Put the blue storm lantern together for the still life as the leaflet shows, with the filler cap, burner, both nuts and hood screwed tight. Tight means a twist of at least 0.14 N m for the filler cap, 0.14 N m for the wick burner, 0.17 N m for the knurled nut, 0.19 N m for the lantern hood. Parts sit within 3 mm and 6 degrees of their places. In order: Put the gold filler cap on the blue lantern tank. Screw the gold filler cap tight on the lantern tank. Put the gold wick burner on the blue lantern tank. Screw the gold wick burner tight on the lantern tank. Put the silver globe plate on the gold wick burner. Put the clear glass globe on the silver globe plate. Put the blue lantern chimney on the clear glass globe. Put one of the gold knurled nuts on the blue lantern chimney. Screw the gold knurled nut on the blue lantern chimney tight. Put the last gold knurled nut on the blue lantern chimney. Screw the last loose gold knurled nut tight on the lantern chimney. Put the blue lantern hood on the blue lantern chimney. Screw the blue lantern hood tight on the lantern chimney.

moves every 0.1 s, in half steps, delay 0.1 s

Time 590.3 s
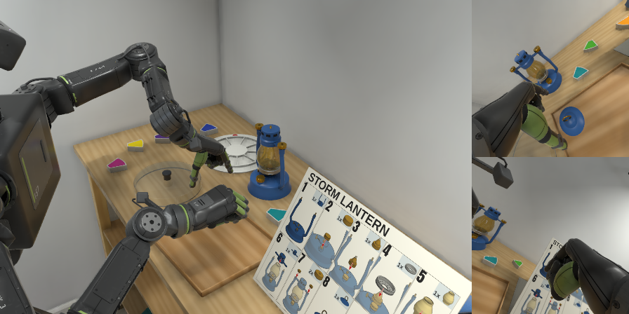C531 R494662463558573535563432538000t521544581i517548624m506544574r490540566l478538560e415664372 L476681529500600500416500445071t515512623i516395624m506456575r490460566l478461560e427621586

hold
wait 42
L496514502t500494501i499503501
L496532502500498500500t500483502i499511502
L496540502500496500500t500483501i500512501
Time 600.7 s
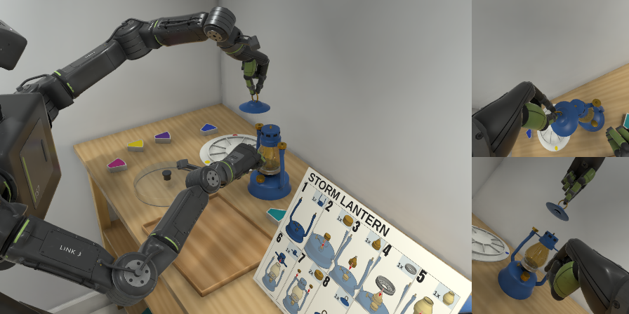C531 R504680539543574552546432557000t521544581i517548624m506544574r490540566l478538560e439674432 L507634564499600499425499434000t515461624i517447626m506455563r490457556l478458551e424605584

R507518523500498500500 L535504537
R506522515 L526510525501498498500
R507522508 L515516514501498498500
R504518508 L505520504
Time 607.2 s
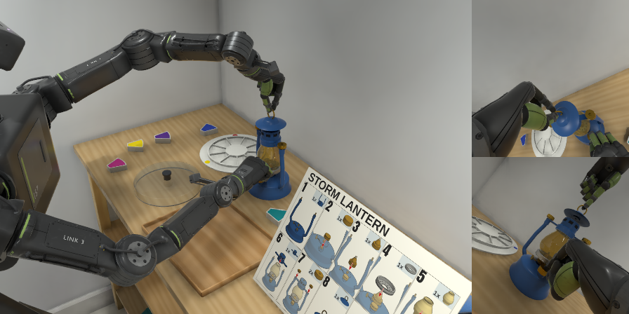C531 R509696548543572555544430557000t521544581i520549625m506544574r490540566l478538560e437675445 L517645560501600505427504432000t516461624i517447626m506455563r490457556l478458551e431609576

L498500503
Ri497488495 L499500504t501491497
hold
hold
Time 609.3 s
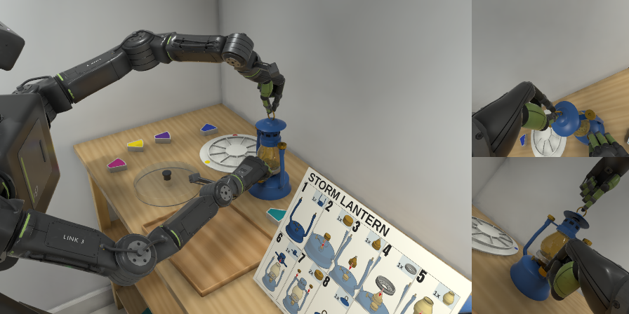C531 R509695549542572555544430557000t521544581i517549625m506544574r490540566l478538560e437675445 L517646560501600505427504432000t516461624i517447626m506455563r490457556l478458551e431610576

Ri501490496 L500502500
Ri503486494 L500502500
L500502500
Ri503485494 L500504500
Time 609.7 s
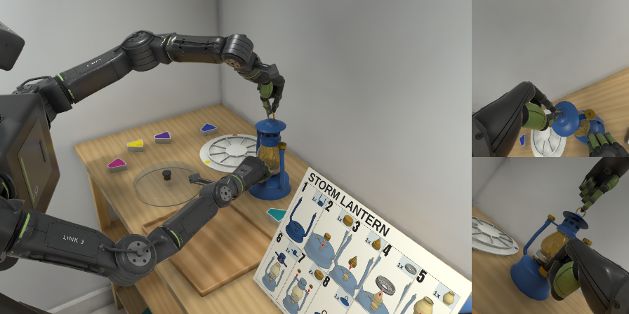C531 R509696549542572555544430557000t521544581i517550625m506544574r490540566l478538560e437675445 L517647560501600505427504432000t516461624i517447626m506455563r490457556l478458551e431610577

Ri503484494
L500502500
L500502500
hold
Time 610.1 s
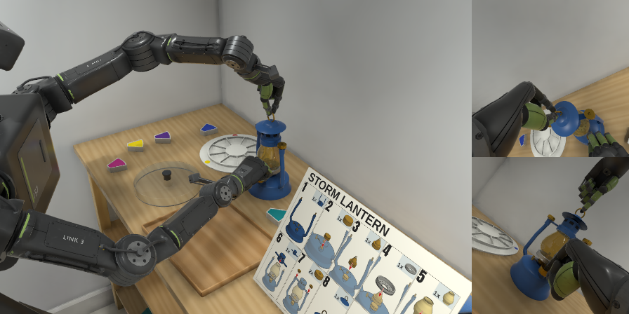C531 R509696549542572556544430557000t521544581i517549625m506544574r490540566l478538560e437675445 L517648560501600505427504432000t516461624i517447626m506455563r490457556l478458551e431611577

L502502501
hold
L500498500
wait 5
L500500500t502493498i501507497
Lt501498499i500502499
Ri503486493 Lt500501500i500499500
Lt500503500i500497500
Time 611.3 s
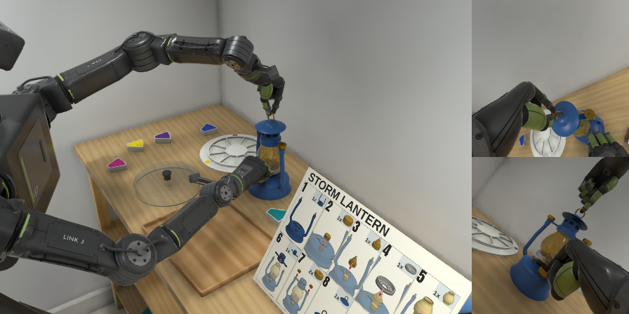C531 R509695549542572555544430557000t521544581i517548625m506544574r490540566l478538560e437675445 L517648560501600505427504432000t516462624i517447626m506455563r490457556l478458551e431611577

Ri503485493 Lt500505500i500495500
Lt500513500i499485500m500501505r500502504l500502503
Ri504483492 Lt499510500i498488500m500501504r500501504l500501503
Lt499506500m500501507r500502507l501502506
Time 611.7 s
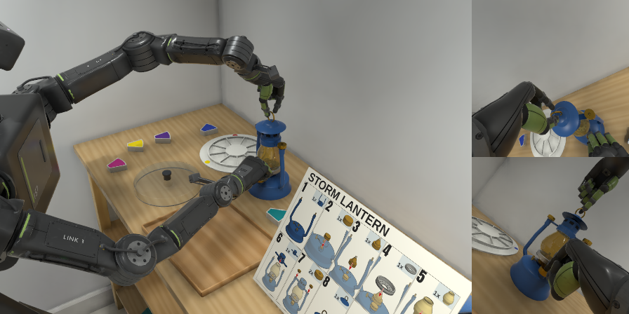C531 R509696549542572556544430557000t521544581i517549625m506544574r490540566l478538560e437675445 L517648560501600505427504432013t515473624i516434626m506456566r490458559l478459553e431611577

Ri504482492 Lr500500504l501500504
Lm500499504r500500503l500500503
Ri504482492 L498496499m500500502r500500502l500500502
L500486497497500500500m500500502r500500502
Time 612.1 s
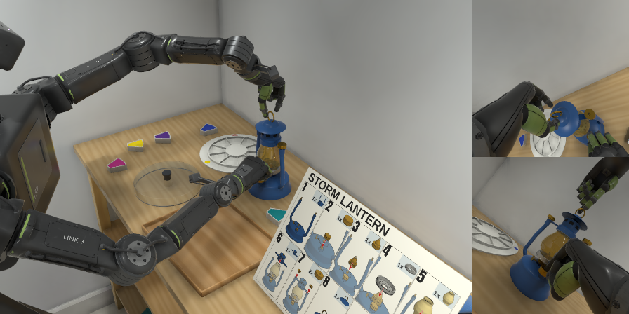C531 R509695549542572556544430557000t521544581i517548625m506544574r490540566l478538560e437675445 L517648560501600505427504432015t515474624i515432626m506456571r490459563l478460557e431611577

Ri504483493 L500476497m500500502
L498476499494500501500m500500502r500501501l500500501
L500480500492500501500m500500502r500501501
Ri503485494 Lr500501501l501501501
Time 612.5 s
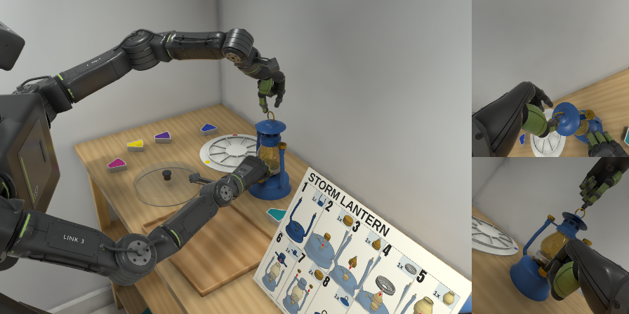C531 R509695549542572556544430557000t521544581i517547624m506544574r490540566l478538560e437675445 L517644560500600502427501432015t515474624i515432626m506456573r490459565l478460559e431609576

hold
L500498497
hold
Ri503486494
hold
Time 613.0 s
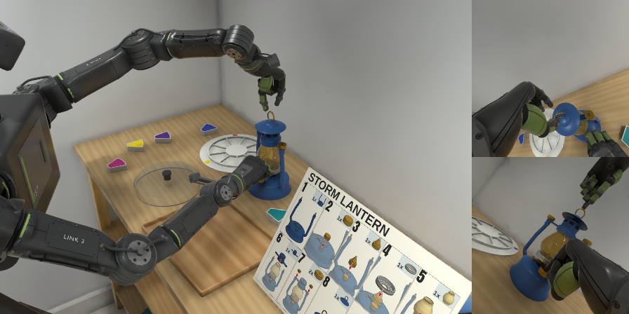C531 R509695549542572555544430557000t521544581i517547624m506544574r490540566l478538560e437675445 L517643560500600500427500432015t515474624i515432626m506457574r490460566l479461560e431609576

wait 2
Ri503487494
hold
Ri503486493
hold
Ri503487494 Lt500501500i500499500m500500501
Ri503485493 Lt500509502i500489502m499500509
Ri504484492 Lt500522502i503478502m498487533
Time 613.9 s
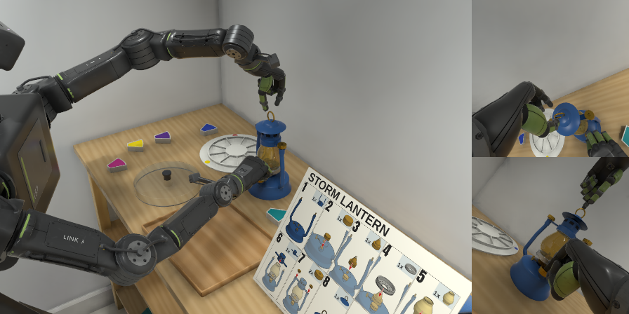C531 R509696549542572555544430557000t521544581i517549625m506544574r490540566l478538560e437675445 L517643560500600500427500432016t515475624i516431626m506457575r490460566l479461560e431609576

Ri503485493 Lt500532499i506469499m498459547
Ri504483492 Lt501528497i504476497m500445539
Ri503484493 Li505485497m502456517
Lm502474502
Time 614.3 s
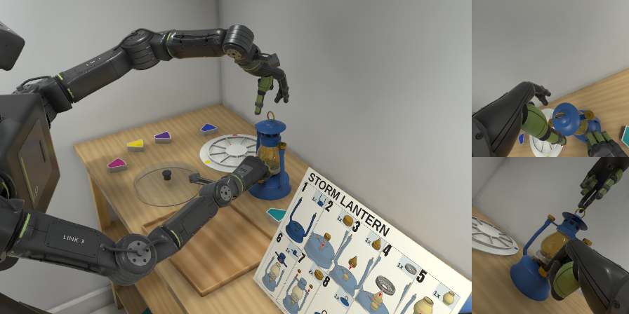C531 R509696549542572556544430557000t521544581i517549625m506544574r490540566l478538560e437675445 L517643560500600500427500432088t515508624i520398625m505412626r490460566l479461560e431609576

Ri504483492 Lt500502499m501488499
Ri504483493
hold
L500512500t499494502i501501501m500501500
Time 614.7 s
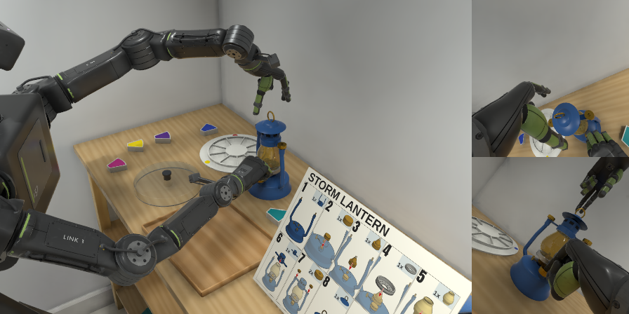C531 R509695549542572556544430557000t521544581i517548625m506544574r490540566l478538560e437675445 L517643560500600500427500432096t516512623i523395624m506394625r490460566l479461560e431609576

Ri503485493 L500534500t500490503i500504501m500504500r500499499l500500499
Ri503486494 L500548500t500496501i500501500m500501500r500499500l500499500
Ri503485493 L501548498t500501500i500502501m500503500l500500501
L501542498r500500501l500500501
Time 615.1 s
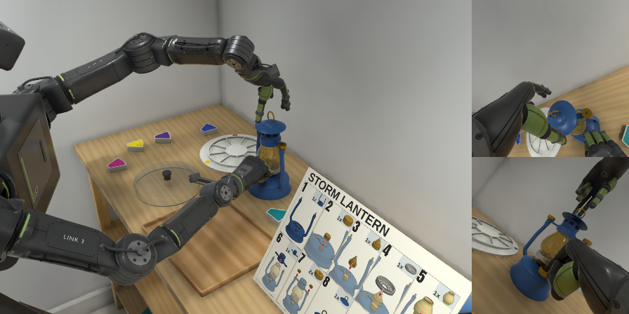C531 R509695549542572555544430557000t521544581i517548625m506544574r490540566l478538560e437675445 L517652560500600500427500432094t515506625i523397625m506396625r490459566l479461559e431613578

L500532500
L499526502
L497524500e499504504
L498516499
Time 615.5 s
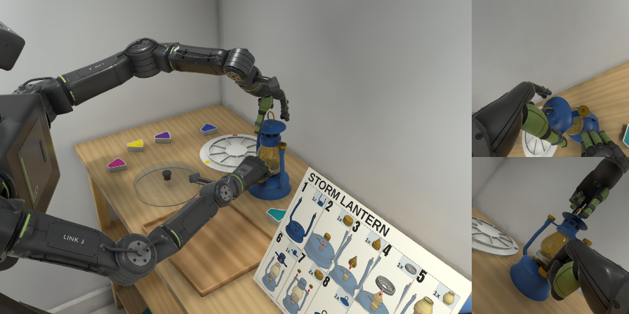C531 R509695549542572555544430557000t521544581i517548625m506544574r490540566l478538560e437675445 L517658560500600500427500432095t515508624i524399626m506398625r490460566l479461560e431616579

Ri504484493
hold
hold
L500498500499502502500t500488500i500509500m500512500
L500498497
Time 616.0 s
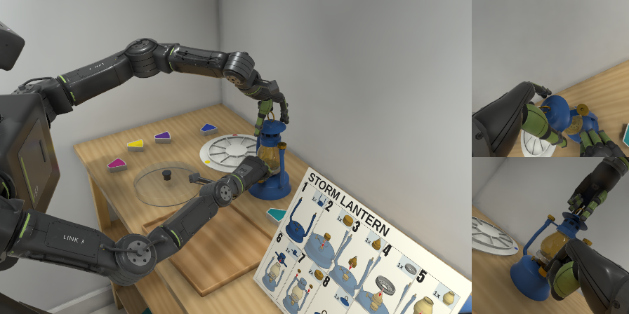C531 R509695549542572555544430557000t521544581i517548625m506544574r490540566l478538560e437675445 L517660560500600500427500432095t515508624i524399626m506398625r490460566l479461560e431616579

L498498499500504500500t500490500i500508499m500511500
L498496499501510498500t500502500i500500499m500501500
L498496499500542500500t500497501i500498500m500503500r500500499l500500499
L498496499500576500500t499491501i500500501m500505500r500500497l500500497
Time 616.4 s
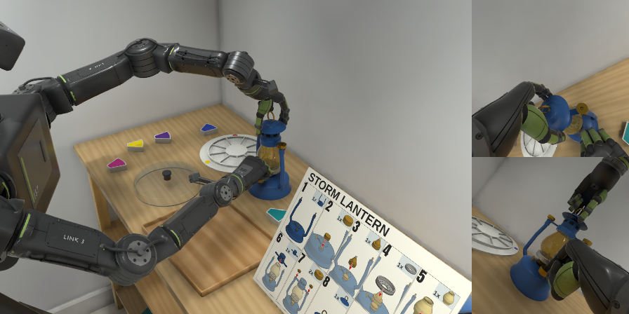C531 R509695549542572556544430557000t521544581i517548625m506544574r490540566l478538560e437675445 L517660560500600500424500435078t516500625i524407625m506407626r490460566l479461560e430616580

Ri504484493 L498498499500592500500t500489501i500503501m500507500l501500497
L500498500498594499500r500500497e474522540
L501498498498590499500r500500497l501499497
L501498498500590500500t499490500m501507499
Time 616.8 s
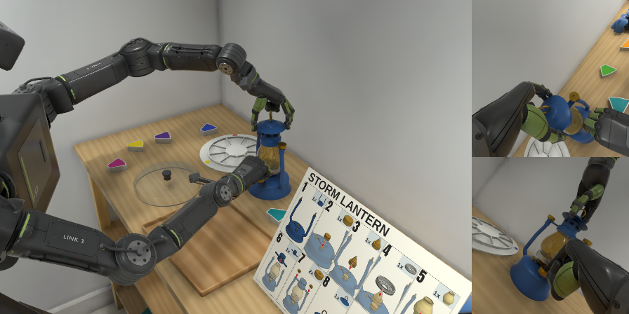C531 R509695549542572555544430557000t521544581i517548625m506544574r490540566l478538560e437675445 L517659559500600500400500492077t516499625i524407626m506407626r490460563l479461557e424620590

L501498498500590500500r500500497l500500498
L501500498498586499500r500500497l500500498
L501498498498576499500
L501498498499562502500t498489501r500499497l500499498
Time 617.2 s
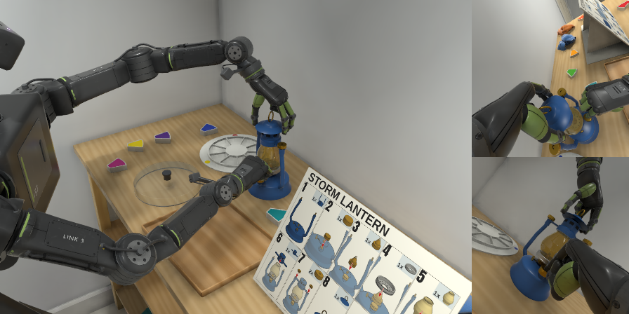C531 R509695549542572555544430557000t521544581i517548624m506544574r490540566l478538560e437675445 L517659560500600500416500555077t517500625i524408626m506408625r491460560l479460554e426626589

L501498498499552502500
L501498496500548500500
L501498496500530500500t496489501m500505500r499499499l500499499
hold
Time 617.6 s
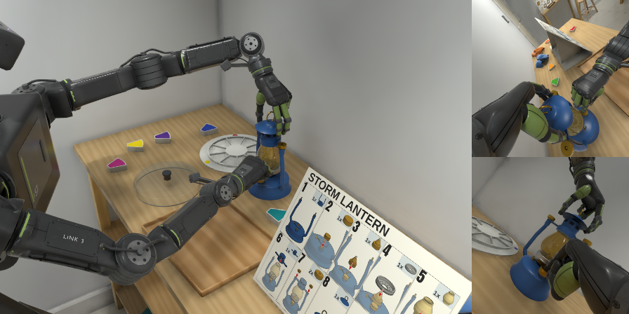C531 R509695549542572555544430557000t521544581i517548624m506544574r490540566l478538560e437675445 L517659560500600500446500584077t517500625i524408626m507408625r491459557l479459552e434625577

L500498497502502501500r499499499l500499499
Lr500499499
Ri503485493 Lt498491500i500501500m500504500
Lt499497500i500501500m500502500
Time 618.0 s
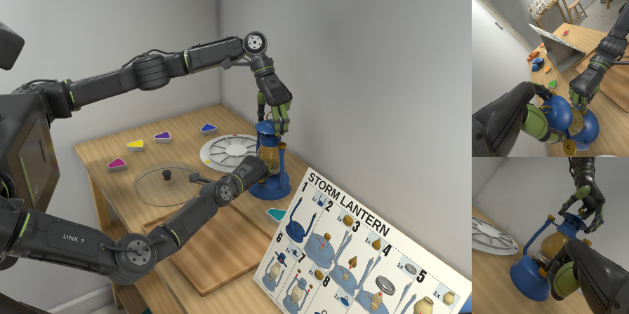C531 R509695549542572555544430557000t521544581i517548624m506544574r490540566l478538560e437675445 L517659560500600500450500587077t516500625i524408626m507408625r490458556l478458551e436624573

Lt500501500i500499500m500499500r500501501
Lt500503500i500497500m500497500
Ri503484492 Lt500504500i500495500m500495500
L500500497t499505500i500494500m500491500r500501502l501502502
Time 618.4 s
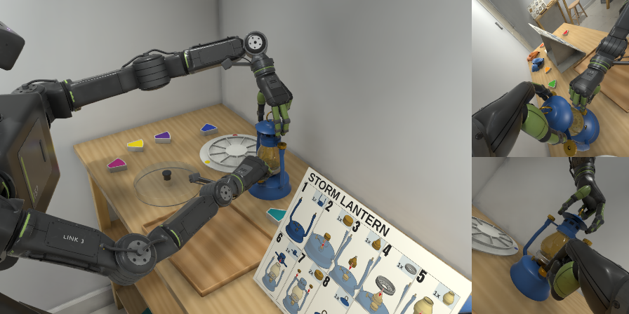C531 R509695549542572555544430557000t521544581i517548625m506544574r490540566l478538560e437675445 L517659559500600500450500587083t517503625i524405626m507406626r490459557l478458551e436624573

Ri503484493 Lt499505500i500495500r500501506l500501503
Ri503485494 Lt499502500l501502506
L498498499500498500500i499499500l500501504
Ri504483492 L500498500500482500500t499500500r500500502
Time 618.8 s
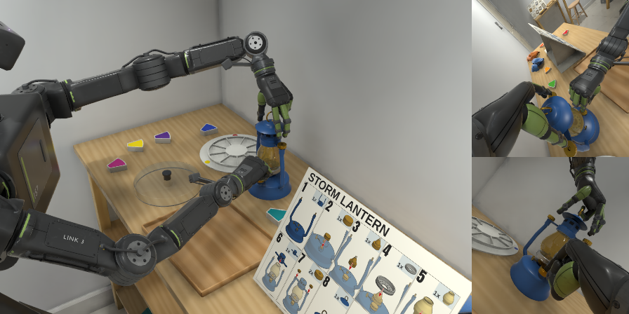C531 R509695549542572556544430557000t521544581i517548625m506544574r490540566l478538560e437675445 L517659559500600500450500587095t516508624i524399626m507398626r490460562l479460556e436624573

Ri503484493 L500500500500462500500r500500502l500500502e469508562
L497500500500454500500r500500502
L496498499498452499500r500500502
L500498497498440499500r500500502l500500501
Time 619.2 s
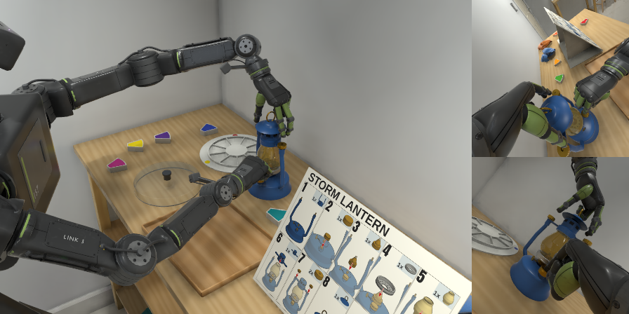C531 R509695549542572555544430557000t521544581i517548625m506544574r490540566l478538560e437675445 L517659559500600500429500570095t515508624i523399626m507398625r490460564l478460558e430626584

L501498498500424500500i500499500
L501498498500416500500l500500501e477472523
L500498497500412500500
Ri503484493 L500498497500408500500
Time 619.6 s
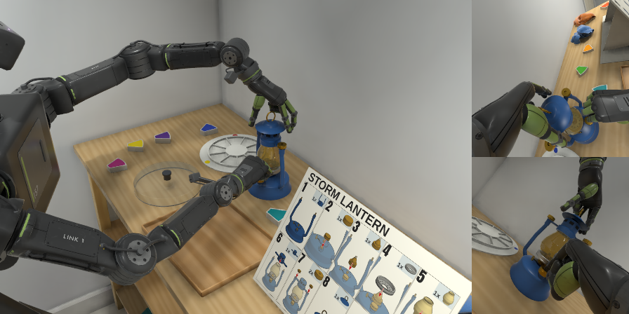C531 R509695549542572555544430557000t521544581i517548624m506544574r490540566l478538560e437675445 L517659560500600501402500520095t515508624i523399626m507398625r490460566l478461559e424623591

L500500497500404500500
L501500498498402499500e529474456
Ri503485493 L501498498500402500500
L501498498500400500500
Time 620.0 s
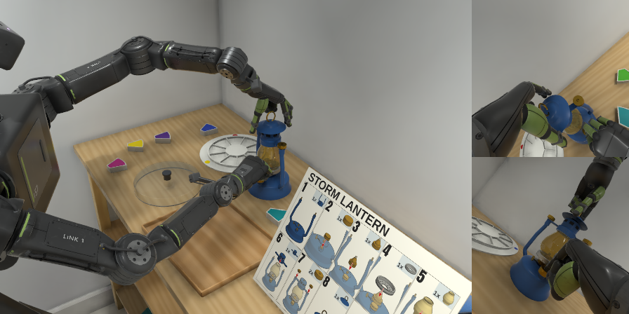C531 R509695549542572555544430557000t521544581i517547624m506544574r490540566l478538560e437675445 L517660560500600500417500444095t515508624i523399626m507398625r490460566l478460559e429616583

L501498498500400500500
L501500498500406503500e546498399
L498500496500422503500
L498498496502436501500
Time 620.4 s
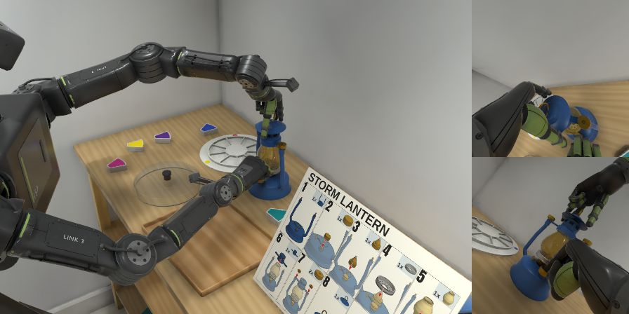C531 R509695549542572556544430557000t521544581i517548625m506544574r490540566l478538560e437675445 L517659559501600500471500404095t515508624i523399626m507398625r490460566l478460559e438616564

L498500499500444500500
Ri504484492 L498500499499464502500
hold
Ri504483492 L497500500502498501500
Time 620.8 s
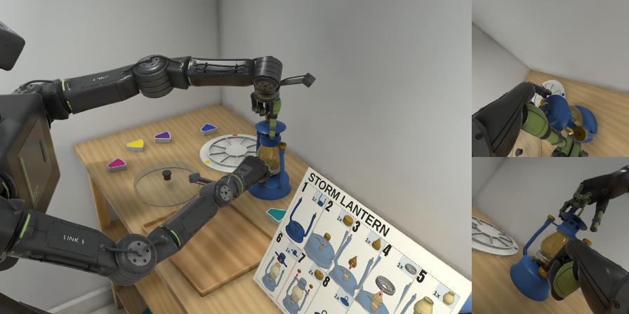C531 R509695549542572556544430557000t521544581i517548625m506544574r490540566l478538560e437675445 L517659559500600500498500400095t515508624i523399626m507398625r490460566l478460559e441618551

Ri504483492
Ri504482491 Lt500496500i500501500m500504500
Ri504483492 L500502500500502500500t500488500i500509499m500511500
Lm500512500
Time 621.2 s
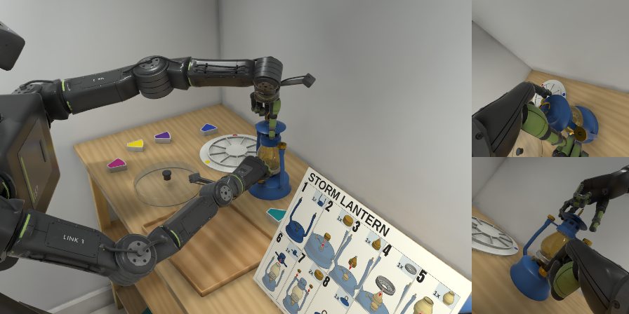C531 R509695549542572556544430557000t521544581i517549625m506544574r490540566l478538560e437675445 L517659559500600500498500400085t515503625i523403627m507403626r490460566l478460559e441618550

L500500500500504500500t500493500i501502499m500506500
L500498497500508500500t500500501i500493500m500499500r500500499
L501496498498528499500t500495501i500497501m500501500r500500497l501500498
L500498500498552499500t500492501i500500501m500504500
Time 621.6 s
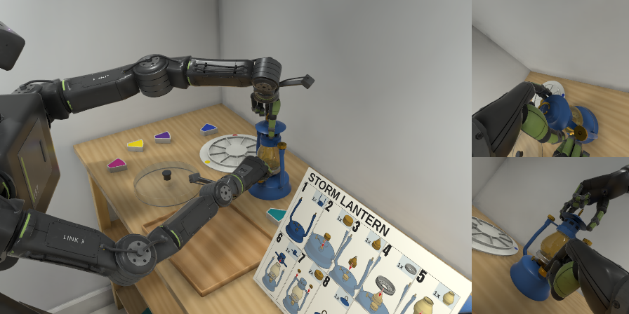C531 R509695549542572556544430557000t521544581i517549625m506544574r490540566l478538560e437675445 L517660559500600500492500400082t515499625i524401626m506404625r490460566l478461559e441618552

L499498502500562500500r500500497l501500497e471484586
L499498502500552500500t500492501i500504501m500507500r500500497
L500500500500538500500t499492500r500500497l501500498
L500498500500532500500r500500497l500500498
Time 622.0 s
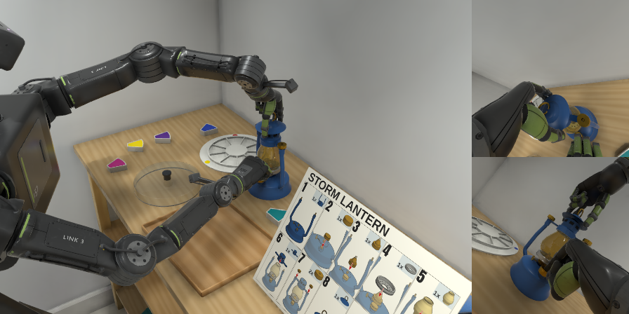C531 R509695549542572555544430557000t521544581i517549625m506544574r490540566l478538560e437675445 L517659559500600500454500411078t516498625i524404627m506405625r490460562l479460556e436615569

L500498500499532502500t499491500i500501500r500500497l500500498
L502498501500532500500m500507500l500500498
L502498501498536499500r500499497l500499498
L502498501498558499500l500499498e472500549
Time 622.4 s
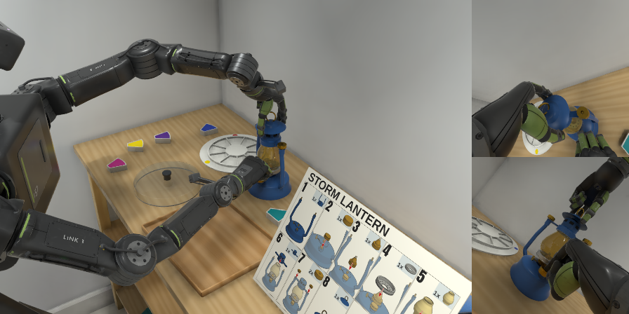C531 R509695549542572556544430557000t521544581i517549625m506544574r490540566l478538560e437675445 L517659559500600500431500428078t515498625i524405627m506405626r490460558l479460553e432616578

L500498503500582500500
L499498502500594500500
L500498500497596500500t499489501i500501500m501505500r499499499l500499499
L502498501497594500500
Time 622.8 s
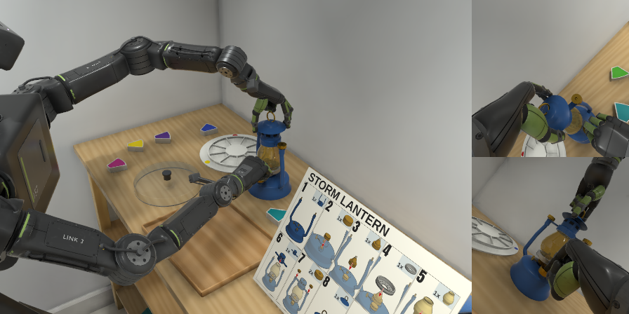C531 R509695549542572555544430557000t521544581i517549625m506544574r490540566l478538560e437675445 L516659559500600501403500477078t516498625i524405627m506406626r490459557l479459552e426618587

Ri504483493 L503498500498592499500r499498499
L503498500498590499500t499489500e508520496
Ri503484493 L504498498500590500500
Ri503486493 L505498496498580499500
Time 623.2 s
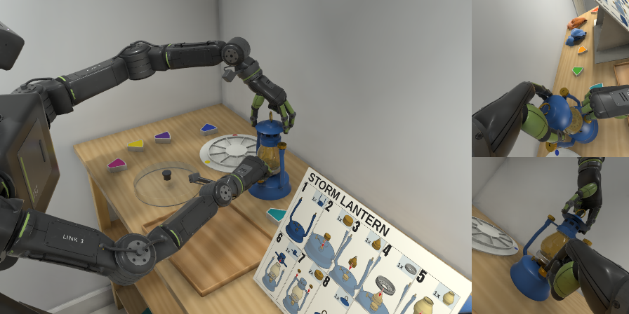C531 R509695549543572555544430557000t521544581i517548624m506544574r490540566l478538560e437675445 L516659560500600501414499551078t516499625i524406627m506406626r490457556l478458551e425624589

L504498495498564499500
Ri503485493 L502498497500552500500t497488501
Ri503487494 L502498497499548502500
Ri502487495 L502498494499538502500
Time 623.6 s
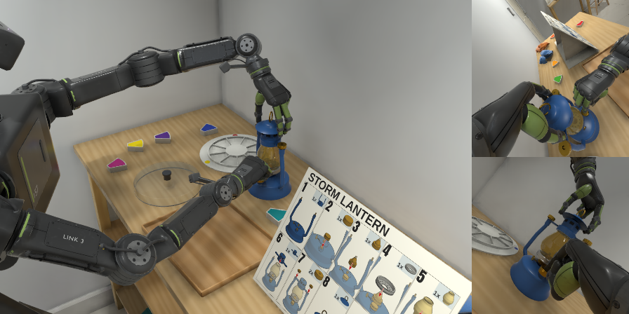C531 R509696549542572555544430557000t521544581i517549625m506544574r490540566l478538560e437675445 L517659560500600500443500582078t516499625i524406627m507407626r490457556l478458551e433625579

Ri502488495 L502498494500520500500t497488500
Ri503487494
Ri503485493
Ri501486494
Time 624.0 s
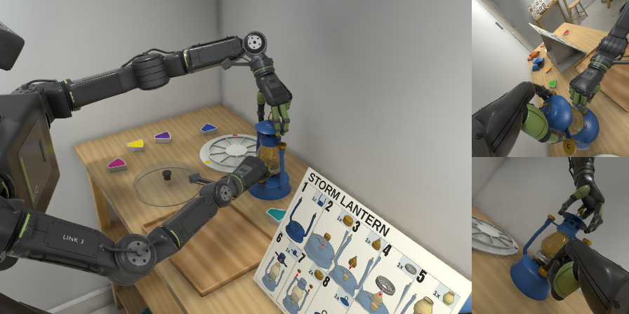C531 R509696548543572555544430557000t521544581i521550625m506544574r490540566l478538560e437675445 L517659560500600500450500587078t516499625i524406627m507407626r490457556l478458551e435624574

Ri498485493 L501498498t497488501
Ri501485493
Ri500486494
Ri500485493
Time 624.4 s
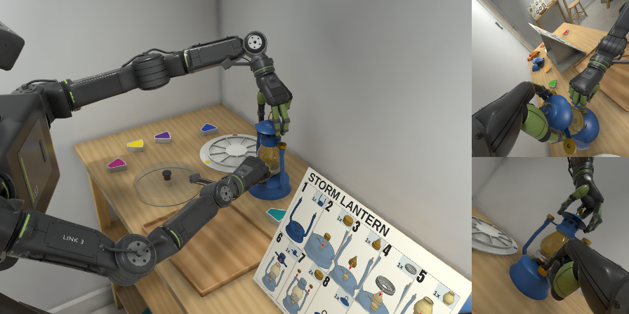C531 R509696549542572556544430556000t521544581i519550625m506544574r490540566l478538560e437675445 L517659560500600500450500587078t516499625i524405627m507407626r490457556l478458551e435624574

L501500496t498493500m500503500
L499500494t499499500m500501500
R502530494i503485494 Lt500502500i500498500m500499500
Ri504484493 L499500494t500504500m500496500
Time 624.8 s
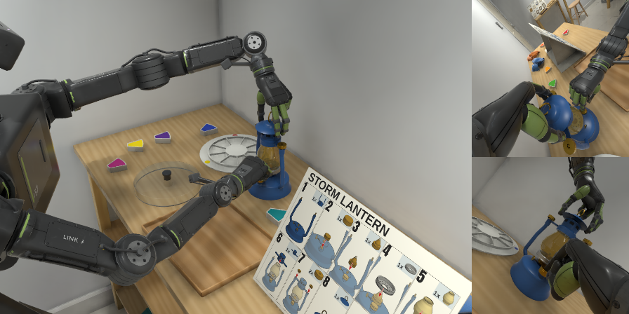C531 R509696549542572555544430557000t521544581i517549625m506544574r490540566l478538560e437675445 L517659560500600500450500587080t516500625i524405627m507406626r490457556l478458551e435624574

Ri504483493 Lt500504500i500496499m500495500
Ri503485493 Li500501500
Ri503486494 Lt500502500i500501500m500496500r500501501l500501501
Lt500503500i500498500m500497500r500501502l500500503
L500498500500494500500t499503500i500496500r500502506l500501503
